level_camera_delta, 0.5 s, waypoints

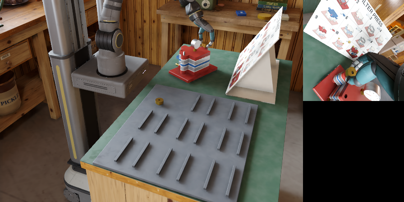R 245 533 1291, 0 100 1, 75 0 -66, 24, tips 12 21 104, 18 57 105, 3 57 106. Base. Camera 657, 0 55 84, 100 1 0

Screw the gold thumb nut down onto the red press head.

R501500498499571500485t503518495i499488497m501492497 B500500500
